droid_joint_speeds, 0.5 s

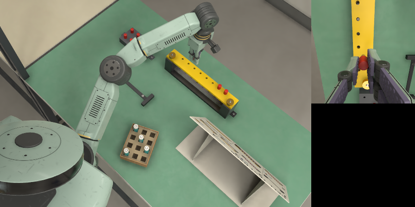R joints -16 112 83 51 76 110 63, 835 -129 204, -1 0 -100, -98 22 1, 13. Torso joints 613. Base. Camera 76 -358 1367, 38 20 -90, 52 -85 3

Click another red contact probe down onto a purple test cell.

[0.35, -0.08, 0.08, -0.09, 0.04, -0.09, -0.22, 1.00, 0.000, 0.000, 0.000, 0.000]
